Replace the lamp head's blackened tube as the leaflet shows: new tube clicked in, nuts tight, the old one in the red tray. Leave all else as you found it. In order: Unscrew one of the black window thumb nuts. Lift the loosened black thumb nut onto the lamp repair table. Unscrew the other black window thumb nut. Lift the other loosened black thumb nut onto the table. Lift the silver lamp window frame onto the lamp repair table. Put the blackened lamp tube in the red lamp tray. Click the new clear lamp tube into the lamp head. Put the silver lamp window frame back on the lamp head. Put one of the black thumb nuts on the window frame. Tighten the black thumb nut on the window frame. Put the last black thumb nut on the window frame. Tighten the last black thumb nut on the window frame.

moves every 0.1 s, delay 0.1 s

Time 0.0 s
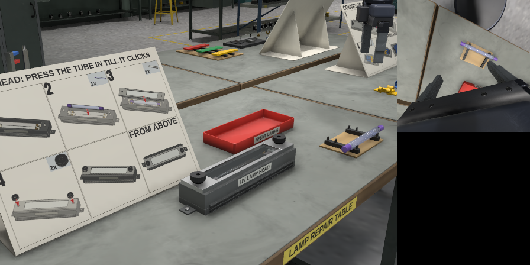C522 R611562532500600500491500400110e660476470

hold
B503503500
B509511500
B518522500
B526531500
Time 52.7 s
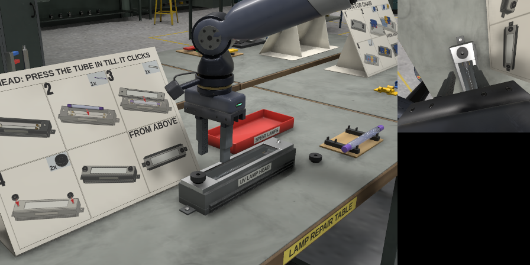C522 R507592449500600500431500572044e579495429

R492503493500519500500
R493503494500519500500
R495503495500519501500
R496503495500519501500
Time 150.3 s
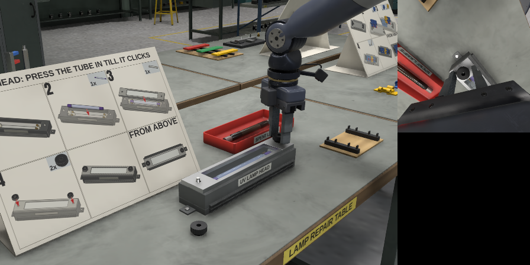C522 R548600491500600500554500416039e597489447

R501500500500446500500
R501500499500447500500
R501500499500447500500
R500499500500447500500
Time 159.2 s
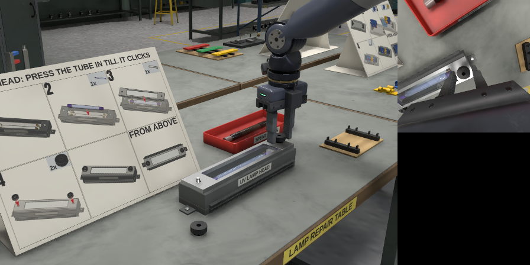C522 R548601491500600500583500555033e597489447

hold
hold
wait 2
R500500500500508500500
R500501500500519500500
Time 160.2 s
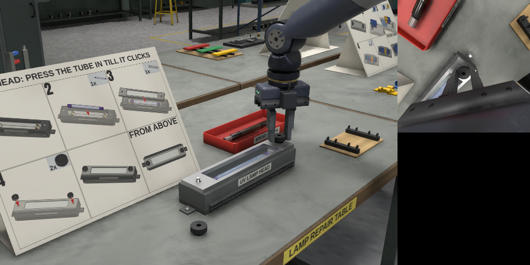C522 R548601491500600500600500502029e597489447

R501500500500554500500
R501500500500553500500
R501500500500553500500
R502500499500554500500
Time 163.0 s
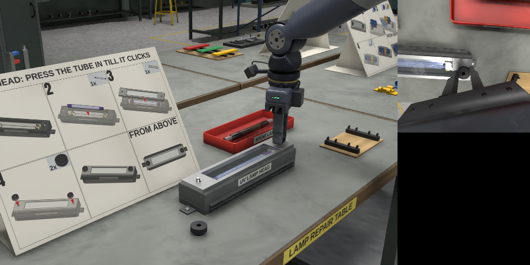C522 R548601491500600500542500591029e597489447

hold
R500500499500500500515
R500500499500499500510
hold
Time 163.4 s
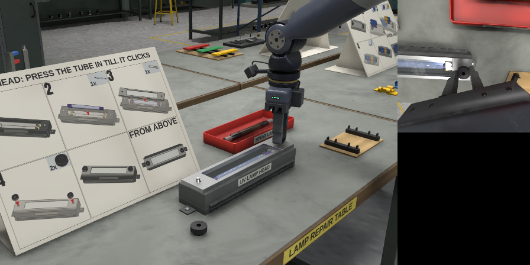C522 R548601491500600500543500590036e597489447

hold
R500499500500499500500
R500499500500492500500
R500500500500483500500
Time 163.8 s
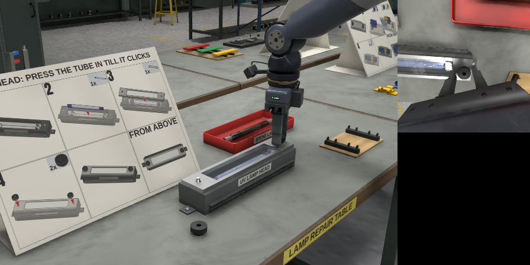C522 R548601490500600500537500593039e597489447

R501500500500467500500
R501500500500454501500
R501500500500448501500
R501499500500447500500
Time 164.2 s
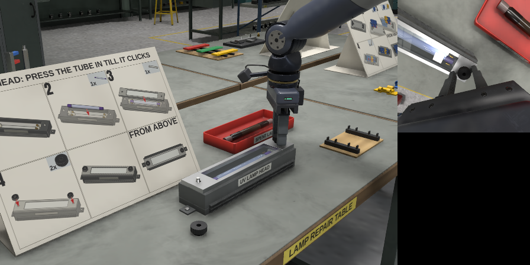C522 R548601491500600500477500597039e597489447

R501499500500447499500
R500499500500446500500
R500499500500447500500
R500499500500446500500
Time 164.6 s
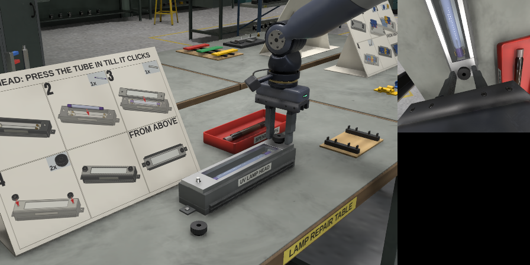C522 R548601491500600500415500552039e597489447

R500500500500447500500
R500500500500446500500
R501500499500447500500
R501500499500447500500
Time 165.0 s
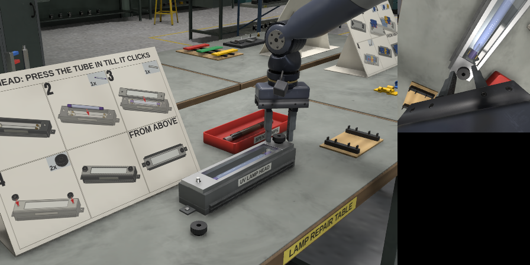C522 R548601491500600500403500475039e597489447

R501500500500447500500
R501499500500447500500
R501499500500447500500
R501499500500447499500
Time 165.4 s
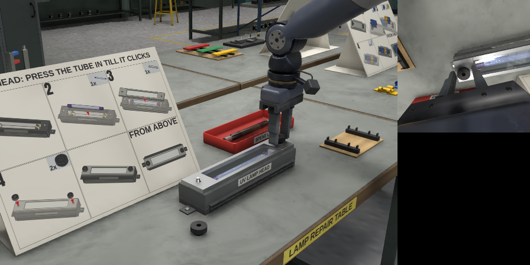C522 R548601491500600500450500413039e597489447

R501500500500447499500
R500500499500447500500
R501499499500446500500
R501499499500447500500
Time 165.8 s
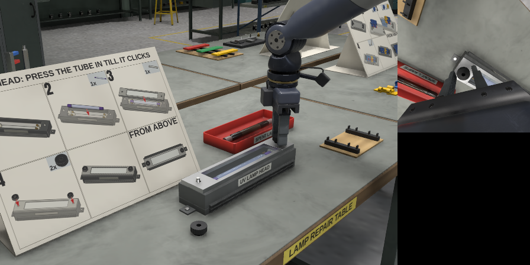C522 R548601491500600500528500404039e597489447

R500500500500447500500
R500500500500447500500
R500500500500447500500
R501499500500447500500
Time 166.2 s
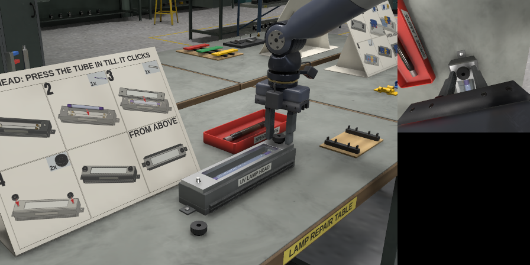C522 R548601491500600500588500452039e597489447

R500499500500446500500
R500499500500447500500
R500500499500447500500
R501500499500451500500
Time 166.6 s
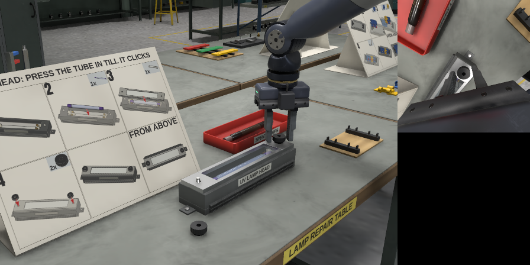C522 R548601491500600500596500529039e597489447

R501499500500468500500
hold
hold
R501500500500500500461
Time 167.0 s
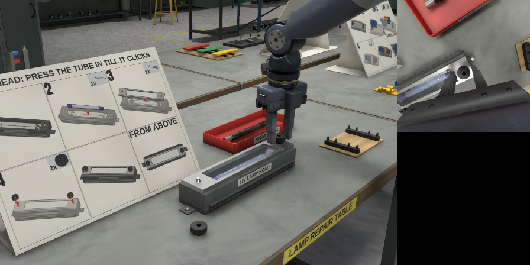C522 R548601491500600500584500555039e597489447

hold
hold
hold
hold
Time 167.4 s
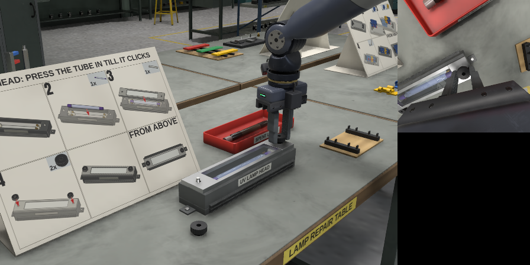C522 R548601491500600500584500555029e597489447

hold
R500500499500508501500
R500500499500519501500
R500500499500534500500
R500500500500546500500
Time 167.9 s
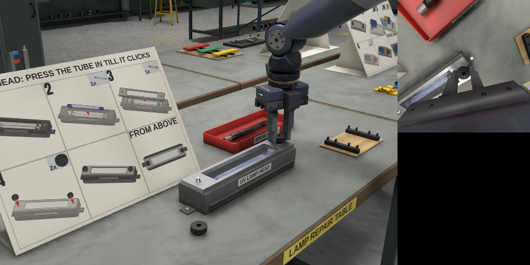C522 R548601491500600500596500529029e597489447

R501501500500551500500
R501501500500553501500
R501501500500554501500
R501501500500553500500
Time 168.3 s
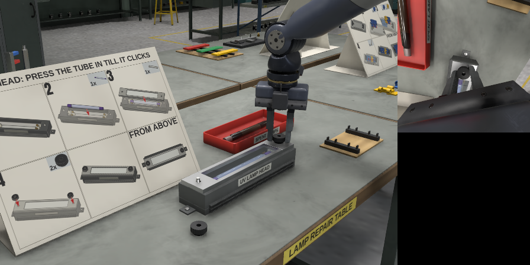C522 R548601491500600500588500453029e597489447

R501500500500553500500
R501500500500553500500
R501500499500553500500
R502500499500554500500
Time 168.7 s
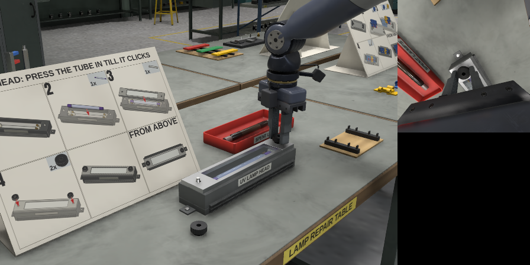C522 R547601491500600500529500404029e597489447

R502500499500553500500
R502500499500554500500
R502500499500554500500
R502500499500553500500
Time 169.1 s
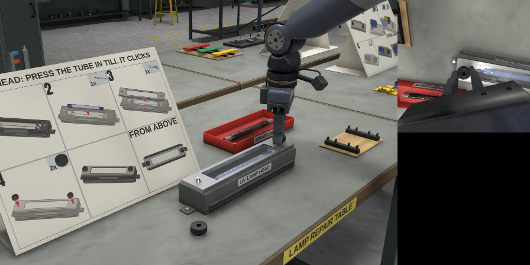C522 R548601491500600500451500413029e597489447

R502500499500553500500
R501500499500553500500
R501500498500554500500
R501500498500553500500
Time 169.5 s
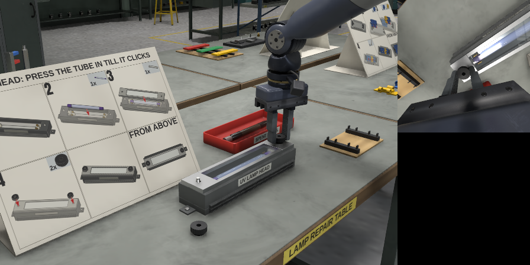C522 R548601491500600500404500473029e597489447

R501500498500554500500
R501500498500553500500
R501500498500553500500
R501500498500553500500
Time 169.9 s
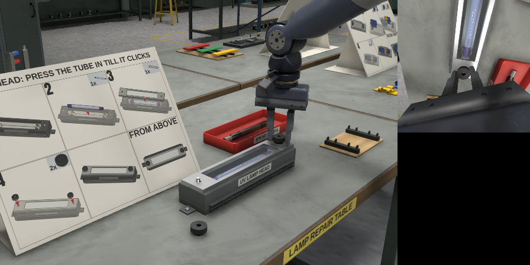C522 R548601491500600500414500550029e597489447

R500500498500554500500
R500499498500553500500
R500500498500553500500
R500500498500554500500
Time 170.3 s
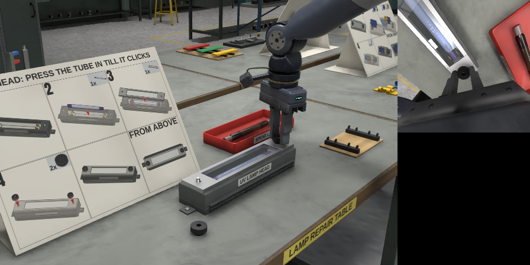C522 R548601491500600500476500597029e597489447

R500500498500553500500
R500500499500550500500
R500500499500531500500
R500500499500511500500
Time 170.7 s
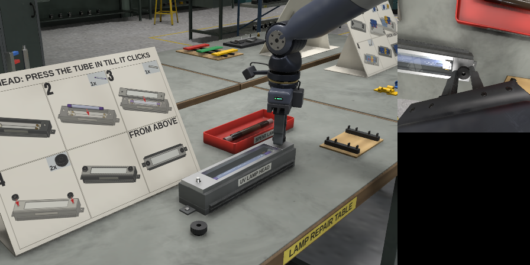C522 R548601491500600500540500591029e597489447

hold
hold
R500500499500500500514
R500500499500500500510
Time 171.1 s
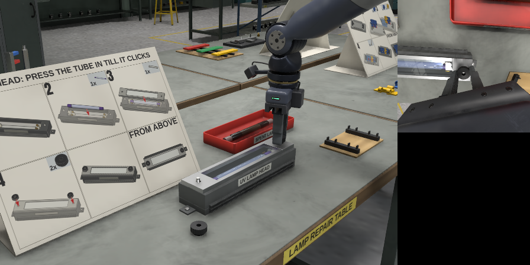C522 R548601491500600500542500591030e597489447

hold
R500499500
R500499500500498500500
R501499500500492500500
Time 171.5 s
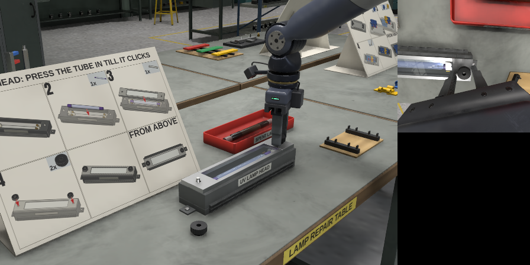C522 R548601491500600500541500591039e597489447

R501499500500483500500
R501499500500467500500
R500499500500454500500
R500499500500448500500
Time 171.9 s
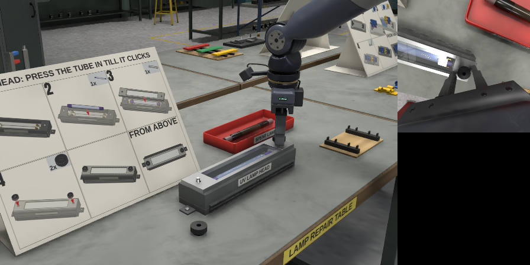C522 R548601491500600500497500600039e597489447

R501500499500447500500
R501500499500446500500
R501499500500447500500
R500499500499447500500
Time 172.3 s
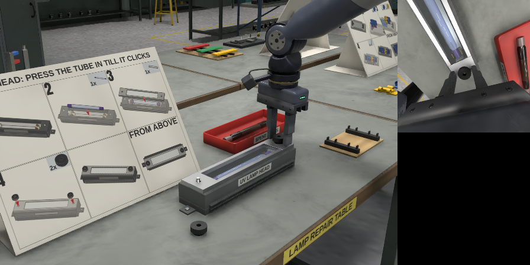C522 R548601491500600500426500568039e597489447

R500500500499447500500
R501500500500447500500
R501500500500447500500
R501500500500447500500
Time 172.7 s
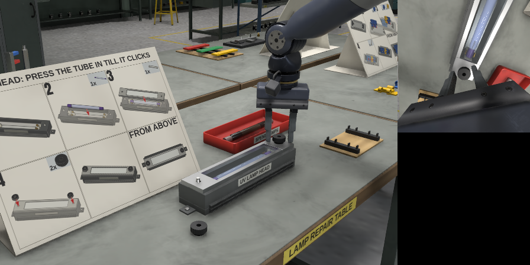C522 R548601491500600500400500495039e597489447

R500500500500446500500
R500499500500446500500
R500499500500446500500
R501500500500447500500
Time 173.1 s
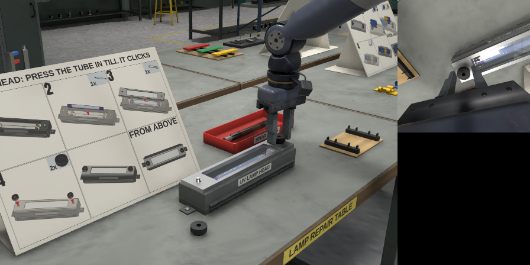C522 R548601491500600500434500425039e597489447

R501500500500447500500
R501499499500447500500
R501499499500446500500
R501500500500447500500
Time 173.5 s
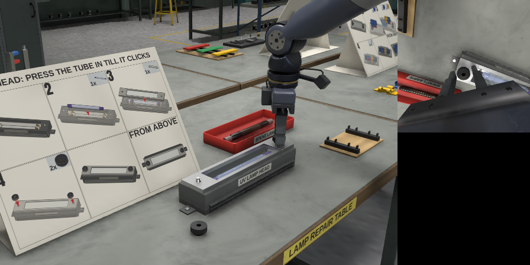C522 R548601491500600500508500400039e597489447

R500500500500448500500
R500500500500447500500
R500499500500447500500
R501499500500447500500
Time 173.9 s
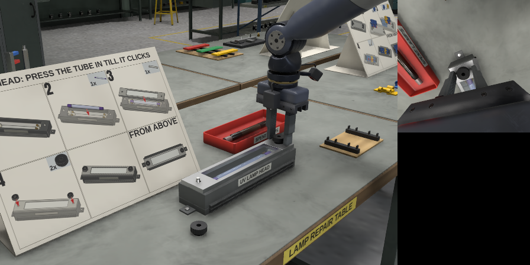C522 R548601491500600500577500436039e597489447

R501499500500447500500
R501500499500446500500
R500500499500447500500
R500499500500447500500
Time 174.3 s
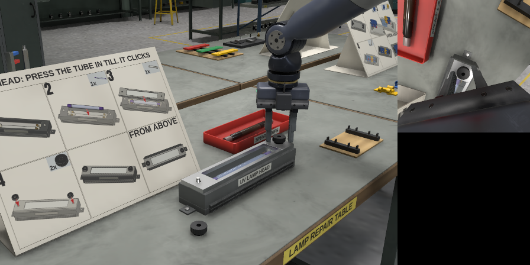C522 R548601491500600500600500510039e597489447

R500499500500450500500
R501500500500468500500
hold
hold
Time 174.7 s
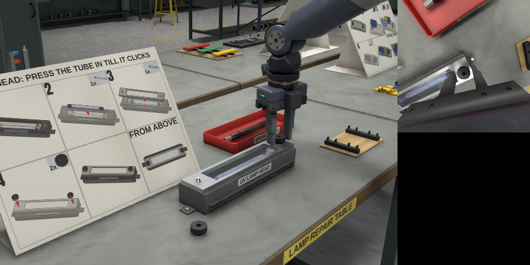C522 R548601491500600500584500555039e597489447

R501499500500500501461
hold
hold
hold
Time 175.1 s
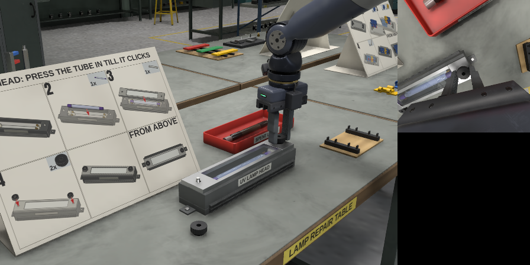C522 R548601491500600500583500555029e597489447

hold
hold
R500500500500508499500
R500500500500519500500
R500500500500535500500
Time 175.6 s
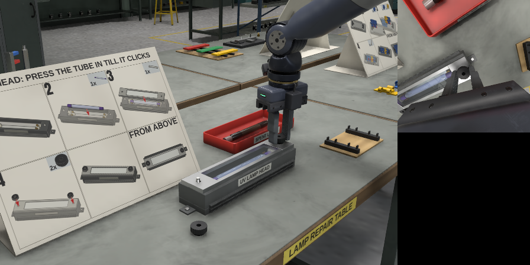C522 R548601491500600500588500548029e597489447

R500500500500548500500
R501500500500553500500
R501500500500555500500
R501500500500556500500
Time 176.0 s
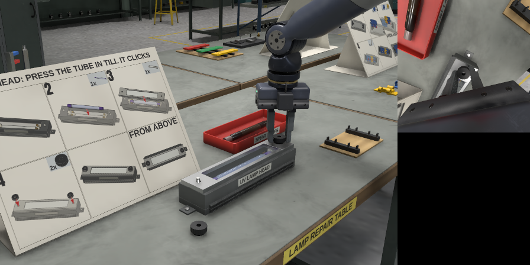C522 R548601491500600500598500480029e597489447

R501500500500555500500
R502500500500555500500
R502500500500553500500
R502500500500543500500
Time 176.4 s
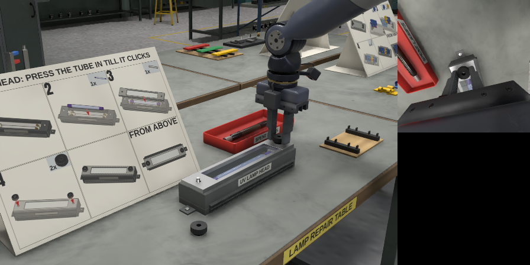C522 R547601491500600500552500415029e597489447

R502500500500531500500
R502500500500525500500
R502500500500524500500
R502500500500525500500
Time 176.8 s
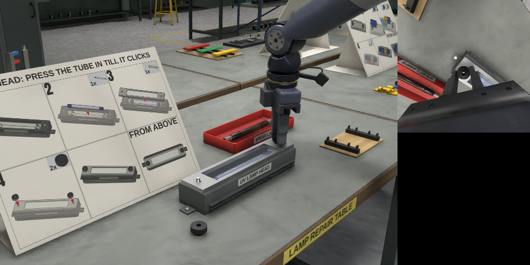C522 R547601491500600500507500400029e597489447

R502499499500524500500
R502500499500524500500
R502500499500525500500
R502500499500525500500
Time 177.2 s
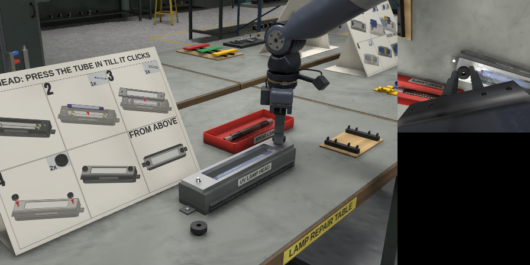C522 R547601491500600500471500404029e597489447

R502500499500523500500
R501500499500514500500
R500500499500506500500
hold
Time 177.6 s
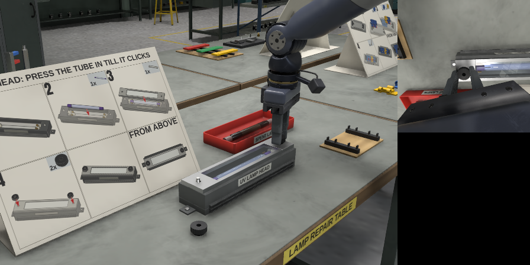C522 R548601491500600500448500414028e597489447

hold
hold
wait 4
R500500499500507500500
R500500500500515500500
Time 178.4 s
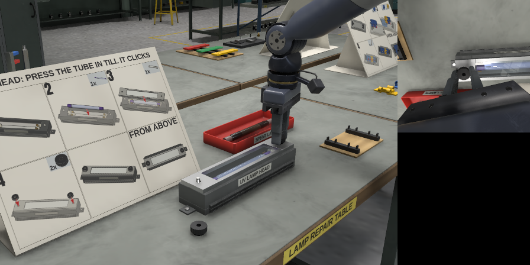C522 R548601491500600500446500416028e597489447

R500500499500518500500
R500500499500518500500
R500499499500519500500
R500499499499519500500
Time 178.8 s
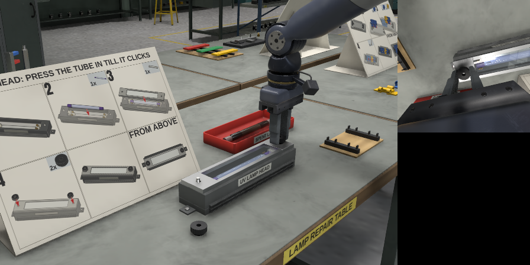C522 R548601491500600501428501431028e597489447

R500499499500512500500
R500499499500506501500
hold
hold
